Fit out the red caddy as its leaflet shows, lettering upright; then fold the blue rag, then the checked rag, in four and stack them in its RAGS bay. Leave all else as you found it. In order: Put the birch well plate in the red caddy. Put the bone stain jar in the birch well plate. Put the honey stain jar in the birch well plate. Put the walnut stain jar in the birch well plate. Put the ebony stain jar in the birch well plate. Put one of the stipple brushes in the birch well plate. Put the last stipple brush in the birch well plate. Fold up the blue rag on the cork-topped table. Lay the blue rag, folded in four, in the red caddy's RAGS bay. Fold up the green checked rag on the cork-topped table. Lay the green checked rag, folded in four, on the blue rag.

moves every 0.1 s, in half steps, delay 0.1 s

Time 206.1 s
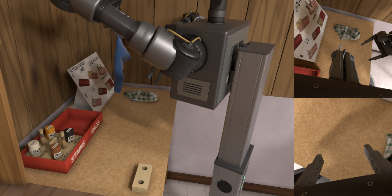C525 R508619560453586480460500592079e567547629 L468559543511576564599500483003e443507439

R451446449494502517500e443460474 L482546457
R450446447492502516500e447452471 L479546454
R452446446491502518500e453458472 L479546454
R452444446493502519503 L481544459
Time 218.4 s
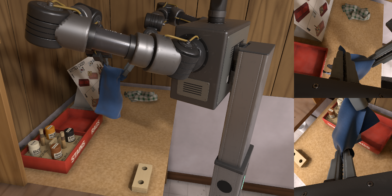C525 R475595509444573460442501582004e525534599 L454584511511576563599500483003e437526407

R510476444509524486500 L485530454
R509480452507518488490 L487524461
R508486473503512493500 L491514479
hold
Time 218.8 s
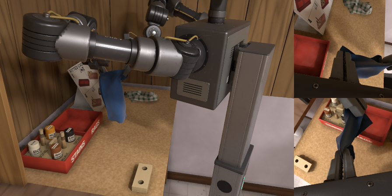C525 R476590498445579473456500590004e516516576 L452590502512576564598499483003e438532397

hold
hold
hold
hold
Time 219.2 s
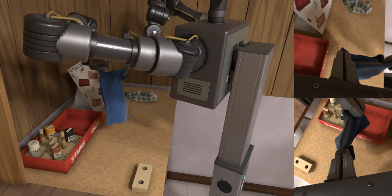C525 R476590499445579474458500591003e516515573 L452590503512577563598499483003e439532396

hold
L496500500
hold
hold
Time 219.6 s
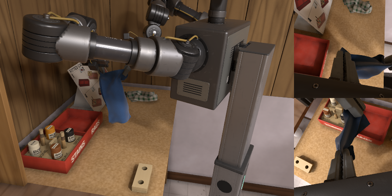C525 R476590498445579475458500591003e516515573 L452590502512576563598499483003e439532396

hold
R503498497
hold
hold
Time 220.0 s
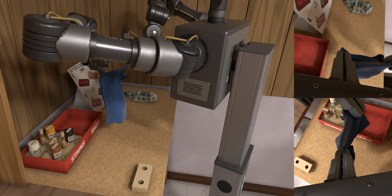C525 R476590498445579475458500591003e516515573 L452590502512577563598499483003e439532396

hold
hold
hold
hold
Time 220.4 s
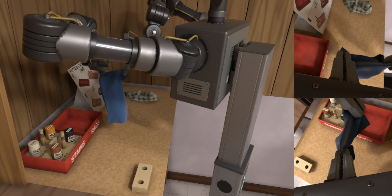C525 R476590498445579474458500591003e516515573 L452590502512577563598499483003e439532396

hold
hold
hold
hold
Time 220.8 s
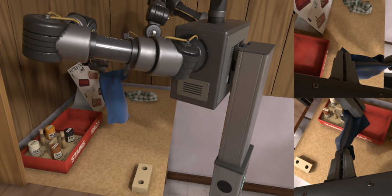C525 R476590498445579474458500591003e516515573 L452590502512577563598499483003e439532396

hold
hold
hold
hold
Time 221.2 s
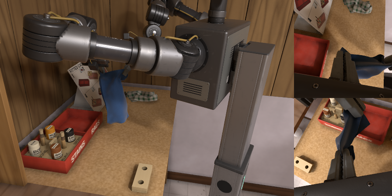C525 R476590498445579474458500591003e516515573 L452590502512577563598499483003e439532396

hold
hold
hold
hold
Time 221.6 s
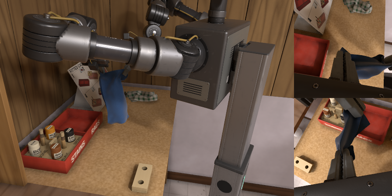C525 R476590498445579474458500591003e516515573 L452590502512577563598499483003e439532396

hold
hold
hold
hold
hold
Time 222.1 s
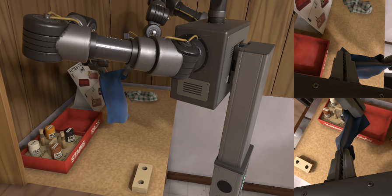C525 R476590498445579474458500591003e516515573 L452590502512577563598499483003e439532396

hold
hold
hold
hold
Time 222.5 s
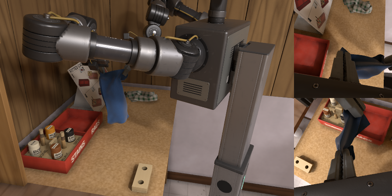C525 R476590498445579474458500591003e516515573 L452590502512577563598499483003e439532396

hold
R504502500 L497502503
R504518506501498498500 L499520508
R503536514501498496500 L503540516497500503500
R503546527500498496500 L504550529
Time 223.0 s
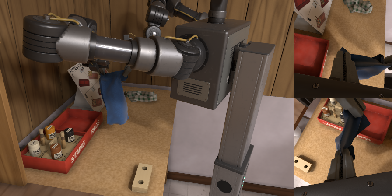C525 R476593499445580475457499590003e515516574 L453593503512577563598499483003e438533397

R504548540500500496500 L505548543497500503500
R508546552500502496500 L508546552496498500500e481508568
R513542556501504496500 L510544557496498500500
R513542556501504498500 L512542558497500501500
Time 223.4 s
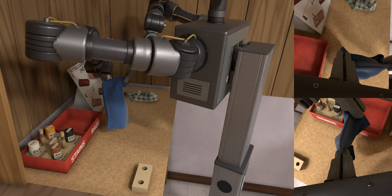C525 R477602507448582476458500591003e515524580 L454602511511579561599499483003e435536407

R511544556501504498500e520534548 L511544556497500503500
R510548557501504496500 L510550557497500503500
R511554562501506496500 L510554559495500502500
R512560564501506496500 L510558564493500502500
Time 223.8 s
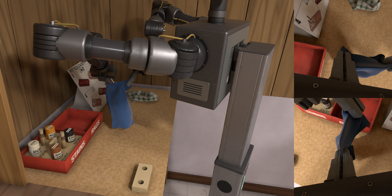C525 R479612519448583478461500592003e519531590 L456612523510580558598500483003e432540423

R514562565501506496500 L511560566493500502500
R514562565501506496500 L512562564493500502500
R513562563501506496500 L511562562493498502500e511528585
R513562561501508496500 L510562559492498503500
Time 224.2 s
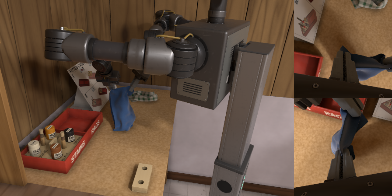C525 R481625532450584481465500594003e525544602 L458625536510584554598499482003e432547441

R512564560501508496500 L510564557492500503500
R512566560501506498500 L512566558495500502500
R510566559501506498500e552556539 L510566557496500500500
R510566557501506498500e551550534 L510568557495500502500
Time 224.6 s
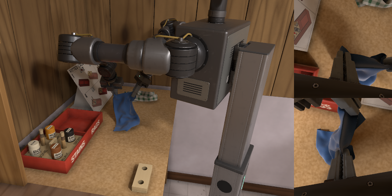C525 R484639545451586484469500595003e535557611 L460639549509586550599500483003e436554458

R511566556501508498500e551550530 L509566557495500502500
R512564554501508498500e548546525 L509564555495498502500
R510560553501506498500 L511560551495498502500
R509550544501506498500 L509550544
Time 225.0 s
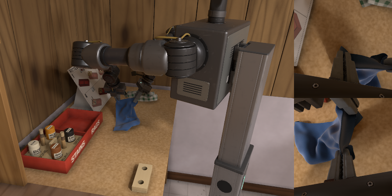C525 R486652556452587487474500597003e545567617 L462652560508588546599499483003e442563472

R507542537 L506542536497500501500
R505536532500506500500 L504536529496500500500
R506532530500506500500 L506532530
R508532531501506498500 L508532531497500503500
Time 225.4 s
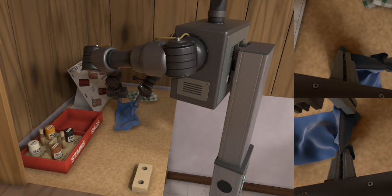C525 R487661564452587489478500597003e552573620 L464661568508590543599499483003e450569482

R507534533501506498500 L505532532497500503500
R506532530 L506534530495500502500
R505528527500504500500e514510503 L503528527
R504518517 L504518517
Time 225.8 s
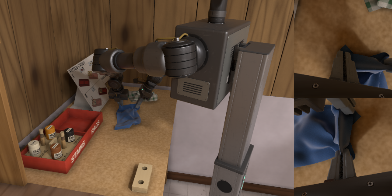C525 R488668571453588491481500598003e557577621 L465668574507591540598500483003e458574490

R500508506500502500522 L500506506500500500522
hold
R500504500
hold
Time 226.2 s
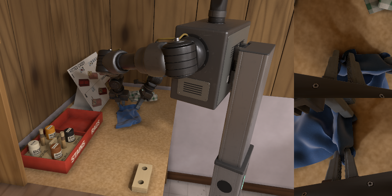C525 R488669572453588491482500598015e558578621 L465669576507591540598500483024e461576493

L500500500
hold
R501496498 L500496500
R500490504 L502484507
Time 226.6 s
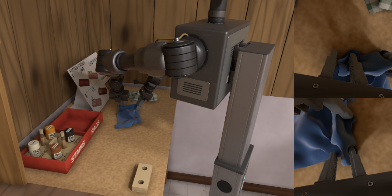C525 R488670572453588491482500598025e558578621 L465670576507591540599500483025e461576493

R503480510 L503470516
R504474512 L503454514
R505470508 L502440505
R507466505 L500420489
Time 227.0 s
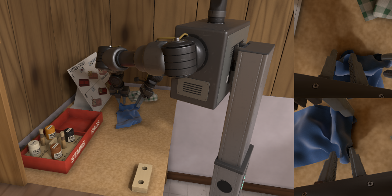C525 R489666574453588491482500598025e559575622 L466662578507591540599500483025e461572494

R510460497 L497414473498496499511
R512456492501500498500 L496430466496476499500
R516450487501500498504 L495454462496452499523
R520448482e490458503 L495470456495440496500
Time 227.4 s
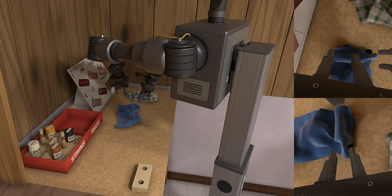C525 R491657573453588491482500598025e560570624 L465647573503592540600500494043e454561490

R522448476501500498516 L492476452495438496512
R526458459500498494500 L493480446494436498500
R532474444502498488513 L491482443494436498511e494488493
R535482436503496486500 L492482441495436496500e495482496
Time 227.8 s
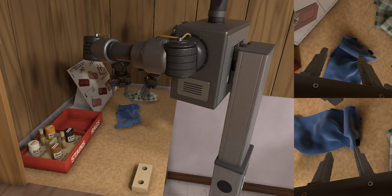C525 R496647567455589491481500598048e557562624 L464642563488593535592498539067e450559485

R535486436503496486512 L493482440495436496512e501482503
R534490438503496486500 L495484440493438497500e507468511
R532490439503498486508 L496482443493438497511e514444520
R531494447502498488500 L497482441493438497500e518430522
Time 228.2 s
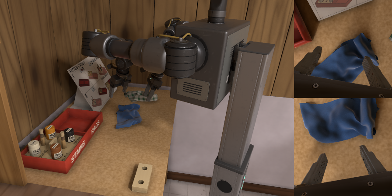C525 R503645554464593492479500598073e542556617 L462638551477594524566498575090e450555485

R525494456502498490506 L498482444494440498506e519426518
R520496465501498492500 L497486452494450498500e517442513
R515496471502498494500 L498490465494462498500e517458513
R509498482 L499496480496480499500e510478508
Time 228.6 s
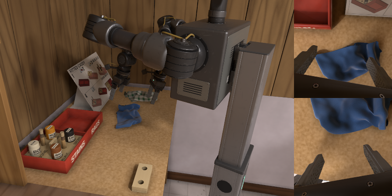C525 R508643545470595493478500598081e530553607 L461635540471595510532499595100e453541488

L500498494498492499500
hold
hold
L500500500
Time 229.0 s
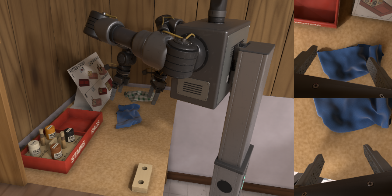C525 R509643543471595493478500597081e527552604 L461635539471596508526500596100e454539489

R498500510500500500504 L500506513501500496495
R492502531500498500500 L502518535504498491500
R488506553 L504530557506498485490
R486508570500496500500 L505538572508496479500
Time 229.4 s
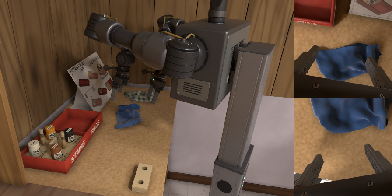C525 R508644547471596493477500597085e530552607 L462637543475597509526498597090e454540490

R484506575 L505540579508496478494
R483504575500496500500 L505540579510496478500
R483506573500496500504 L503540578510496480494
R484506571 L503538578510496480500
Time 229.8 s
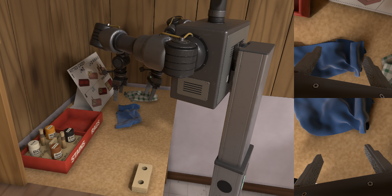C525 R505645563472596492474500597089e545554618 L462645559490599514522489597078e457550494

R486506565500498500500 L503534572510496480497
R488504553e533492519 L502528558508496484500
R491502535e521494512 L500520539504498489500
R495500513500500500500 L501508515
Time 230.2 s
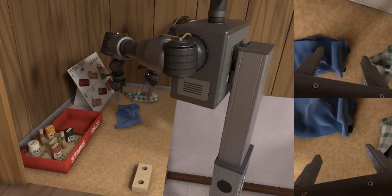C525 R502646575472596492473500596089e556554624 L463652573503598519517481597075e466560502

R500500500500500500505
hold
hold
R500500500500500500497
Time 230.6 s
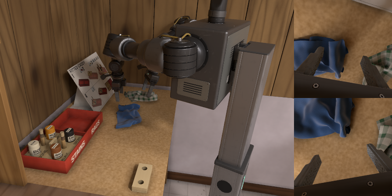C525 R502646576472596492473500596094e557554625 L463653574504598519517481597075e469561503

hold
hold
hold
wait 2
L499514508504500500484
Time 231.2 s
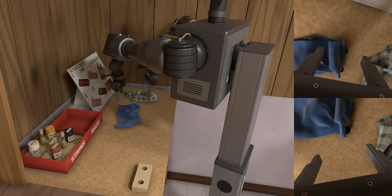C525 R502646576472596492473500596091e557554625 L463653574504598519517481597075e468561503

L501528515506500500468
L502538518507500498500
L502538518507500498500
L500542513
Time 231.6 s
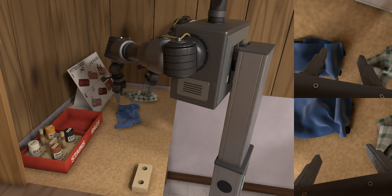C525 R502646576472596492473500596091e557554625 L463657576504597522517477596054e470565504

L500542511
L502538507
L500530504
L499524502
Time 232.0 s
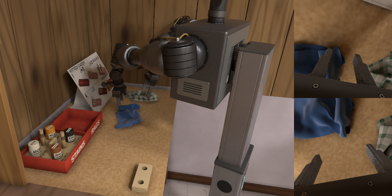C525 R502646576472596492473500596091e557554625 L463666579505597524517475595043e477573507

L502520501500500500488
L498512495
L499508491500500500479
L498504489
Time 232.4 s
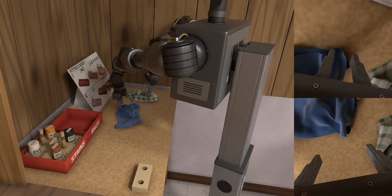C525 R502646576472596492473500596091e557554625 L463670579505597524517476596031e480577508

L496502488502500501490
L498502489
L498504489500500500495
L499504491
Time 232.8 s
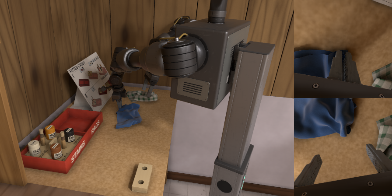C525 R502646576472596492473500596091e557554625 L463671576504597525517475595006e475576505

L498502493
hold
L501496496500496500500
L502480490501486496500
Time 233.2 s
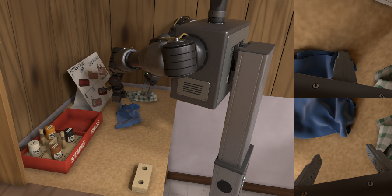C525 R502646576472596492473500596091e557554625 L462671575504597524517475595000e473576504

L502460484504472491500
L502446477504464489500
L506446472505460487500e436470450
L506454472504452484500
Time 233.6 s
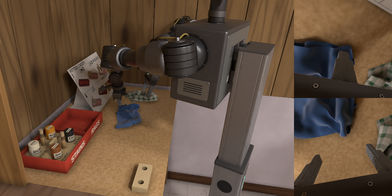C525 R502646576472596492473500596091e557554625 L463664572504596527499473596000e464572497

L509466471501446479500
L509474471500442477500
L508478469500440477500
L508480467500440477500
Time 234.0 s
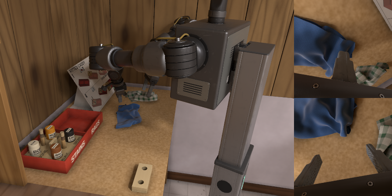C525 R502646576472596492473500596091e557554625 L464656566506595531460474588000e454570487

L509480465500438477500
L509480465500438477500
L511482466500438477500
L510482467500440477500e481516459
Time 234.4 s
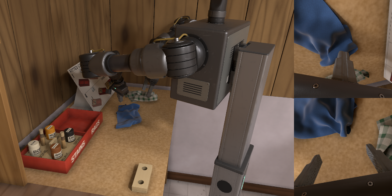C525 R502646576472596492473500596091e557554625 L466652559507594535423483561000e448575477

L508482467500442477500e483512461
L506484472501452481500
L505488481499464485500
L504494489499482491500
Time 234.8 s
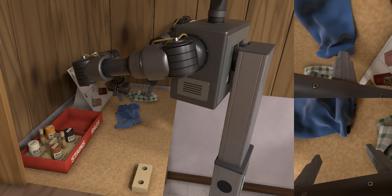C525 R502646576472596492473500596091e557554625 L468648553506592538403496525000e444578469

hold
L500500500500500500500
hold
hold
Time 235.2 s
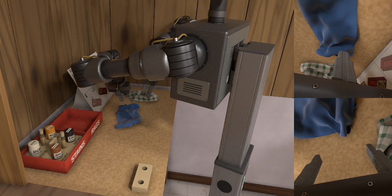C525 R502646576472596492473500596091e557554625 L468648551507592538401500517000e444578468

B500500495
B500500481
L501500503 B500500463
R505500504 L505500504 B500500454
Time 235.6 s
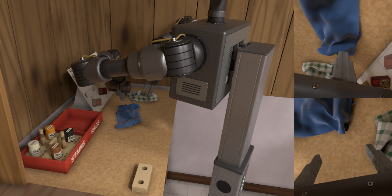C525 R505646578472596493476500597091e560554625 L471648555508592538402500521000e443578471

L507500505 B500500458
B500500472
R497498497
R492498493 L492500493
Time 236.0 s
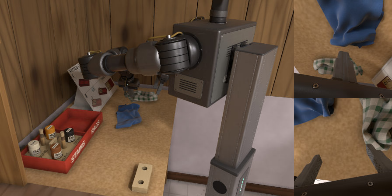C525 R518646586470595496487500599091e579554626 L481648567512592537405500531000e444578486

hold
hold
hold
hold
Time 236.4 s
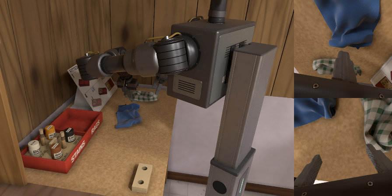C525 R516646585471596496486500599091e578554626 L480648565512592537405500531000e444578486

hold
hold
R490498509502486494494 L492504499499512504507
R484496524506472489486 L484510503495524507509
